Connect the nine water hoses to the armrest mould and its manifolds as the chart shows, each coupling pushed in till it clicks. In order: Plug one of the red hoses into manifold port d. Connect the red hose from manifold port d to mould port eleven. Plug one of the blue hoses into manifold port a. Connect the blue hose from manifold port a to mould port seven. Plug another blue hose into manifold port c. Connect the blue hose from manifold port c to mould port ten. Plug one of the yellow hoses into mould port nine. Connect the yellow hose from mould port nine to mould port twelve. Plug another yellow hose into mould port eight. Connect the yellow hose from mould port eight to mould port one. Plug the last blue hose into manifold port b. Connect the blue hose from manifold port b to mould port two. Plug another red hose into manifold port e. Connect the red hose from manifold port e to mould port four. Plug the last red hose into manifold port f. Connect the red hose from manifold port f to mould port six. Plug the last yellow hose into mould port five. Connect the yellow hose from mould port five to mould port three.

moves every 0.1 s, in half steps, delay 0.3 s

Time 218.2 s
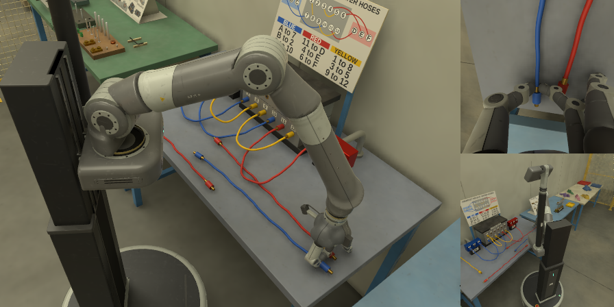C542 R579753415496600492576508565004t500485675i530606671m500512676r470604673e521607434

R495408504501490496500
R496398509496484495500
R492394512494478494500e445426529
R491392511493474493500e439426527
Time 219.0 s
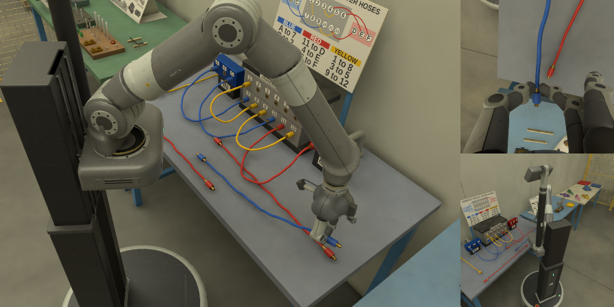C542 R577719417509599492562500579004t500485675i530603674m500512676r470603673e500578437

R477400528495472492500
R472408539497472493500
R464414548501476496500
R457424558501478498500
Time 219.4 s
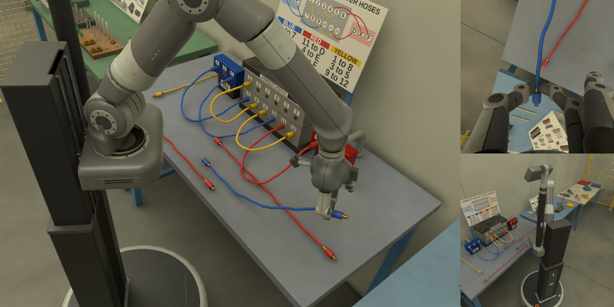C542 R574696421518598491543500590004t500485675i530603674m500512676r470603673e482565440

R453432565501480498500
R449440572503482499500
R445446577503486502500
R444454578502488504500
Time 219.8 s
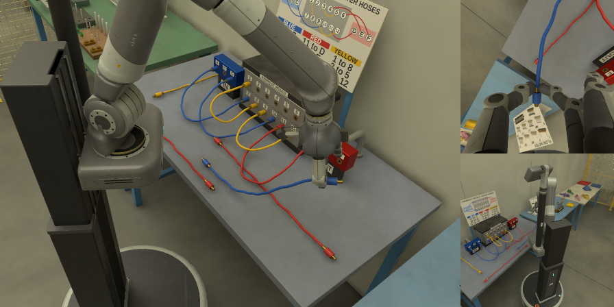C542 R565677432524597494525500597004t500485675i530603674m500512676r470603674e463557445

R442462582502488504500
R443466584504490505500
R440470585503492507500
R442476586503492507500
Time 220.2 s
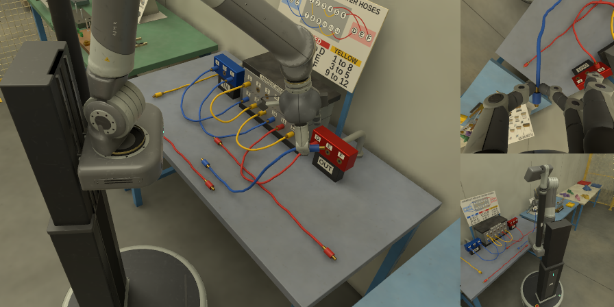C542 R553666449524597498514499599004t500485675i530603674m500512676r470603674e447554451

R445478588505492508500
R445480591505492508500
R447482592503492507500
R451486594503492507500
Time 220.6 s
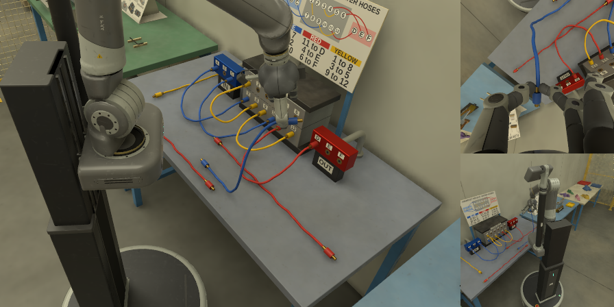C542 R540660467521598501507498600004t500485675i530603674m500512676r470603674e434553454

R454490596505492508500
R457494599505494508500
R459498600503494507500
R465502601504492505500
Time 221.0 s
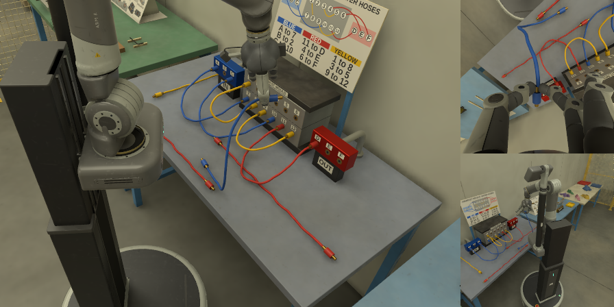C542 R529656488517598503501496600004t500485675i530603674m500512676r470603674e429553455

R471506603506492506500
R475512601505494508500
R481516602503494507500
R484522604504494505500
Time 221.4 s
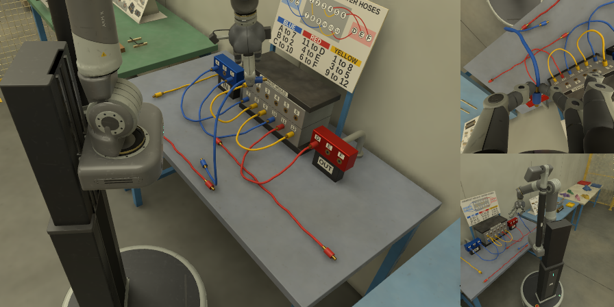C542 R520656510513599506496495600004t500485675i530603674m500512676r470603674e434553456

R487526604504494505500
R487530601504494505500
R485536600504492505500
R484540597505490503500
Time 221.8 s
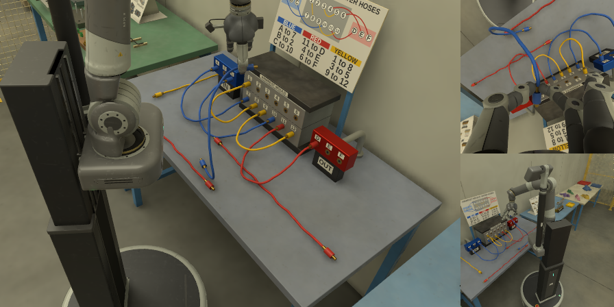C542 R516660532508599508492493599004t500485675i530603674m500512676r470603674e451555460

R481544595503490502500e575532542
R477548590503488502500
R475552589503488502500
R472554587504486501500
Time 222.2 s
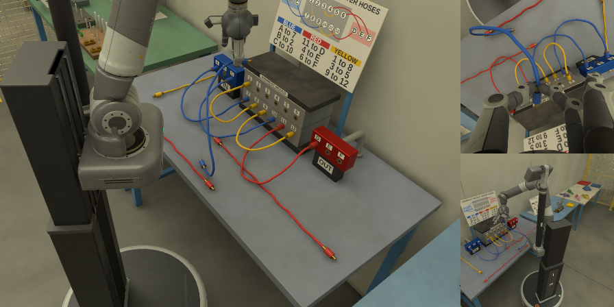C542 R512668554504599509486491599004t500485675i530603674m500512676r470603674e470561469

R470558586504484501500
R469562580504482501500
R468566575504482501500
R465568572504482501500
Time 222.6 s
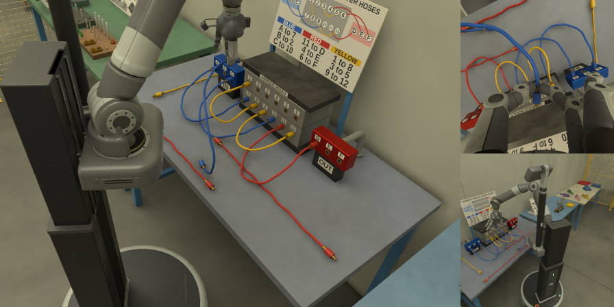C542 R506680574501599511477490597004t500485675i530603674m500512676r470603674e481570483

R463568571503480499500
R462570569503480499500
R464572567503480499500
R465572568503480499500
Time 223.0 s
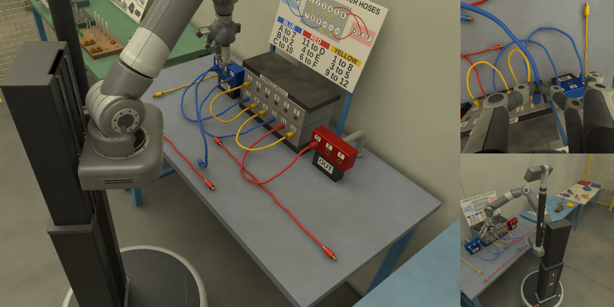C542 R498695591498599512464488593004t500485675i530603674m500512676r470603674e487582498

R469572570504480501500
R474574569506480499500
R482572567504482498500
R501560558503488499500
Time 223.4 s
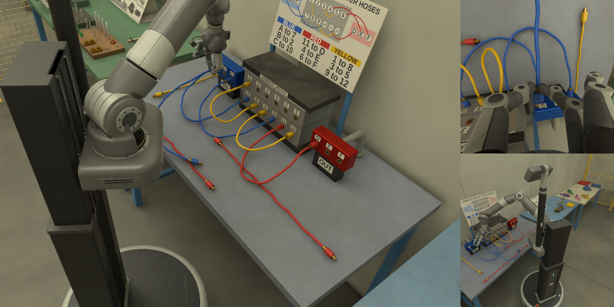C542 R490710606496599512450488586004t500485675i530603674m500512676r470603674e488597513

R519546544503494499500
R527528527
R522514514503498499500
R511504505
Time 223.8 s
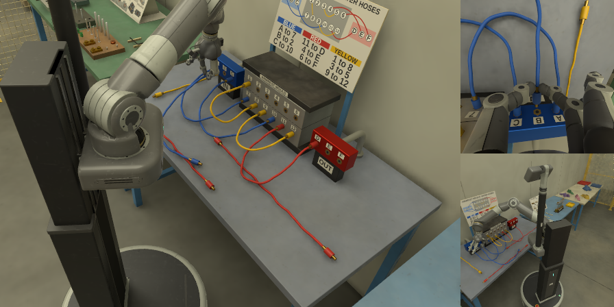C542 R487725620494599512441487580004t500485675i530603674m500512676r470603674e488612524

hold
hold
hold
R505500503500502500500
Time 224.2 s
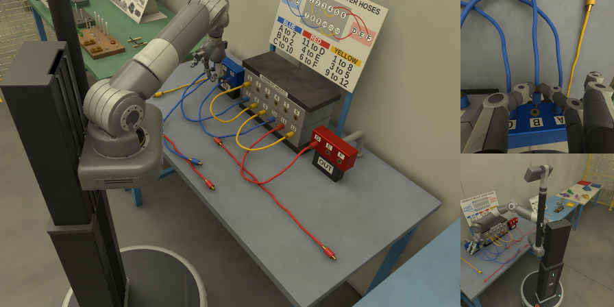C542 R491728623494599513440486579004t500485676i530603674m500512676r470603674e488616525

R508500505
R510500507499502502500
R510498507499504502500
R510498507499504502500
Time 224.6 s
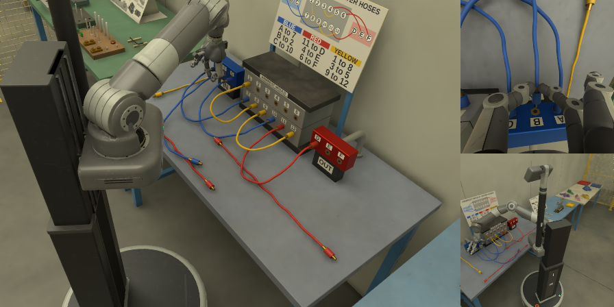C542 R491728624495599513441486580004t500485676i530603674m500511676r470603674e488616526

R509500504499504502500
R509500504
R510498507
R509498508501498498500
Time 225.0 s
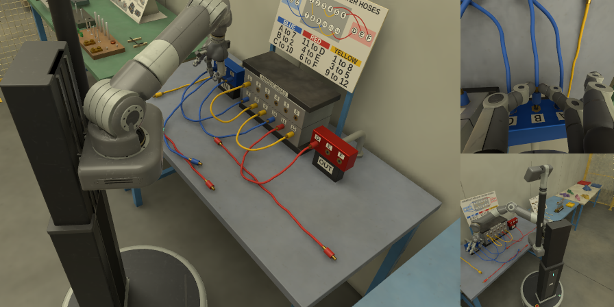C542 R494728625494599512443486581004t500484676i530603674m500511676r470603674e488619527

R507500507502496497500
R508498505503496495500
R513496506504494493500
R514496507507494493500
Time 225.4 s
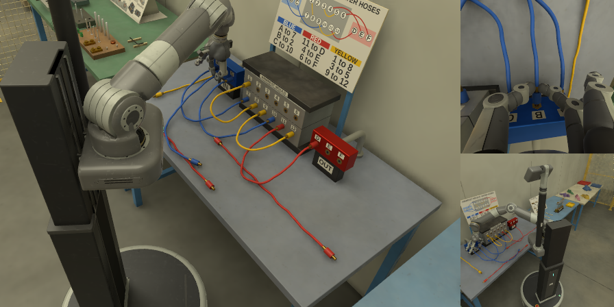C542 R495728626494599513443486581004t500484676i530603674m500511676r470603674e488620528

R513496509506494494500
R515496510503496495500
R518496512
R522496514
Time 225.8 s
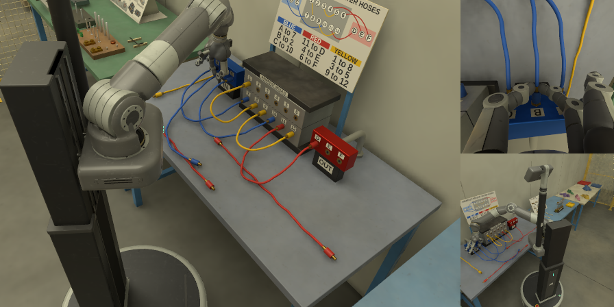C542 R496728627497599515439486578004t500484676i530603674m500511676r470603674e488619527

R526494515
R523496515
R525496516
R531496518
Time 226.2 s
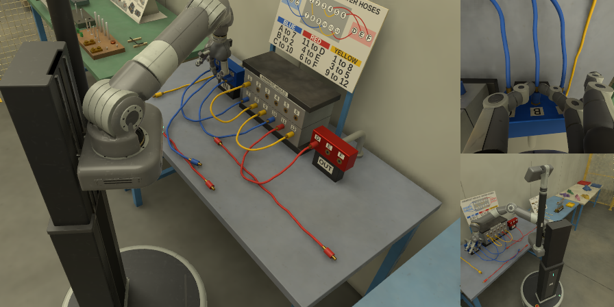C542 R497727628497599515438487578004t500484676i530603674m500511676r470603674e488620528

R503502502500500500500
hold
hold
hold
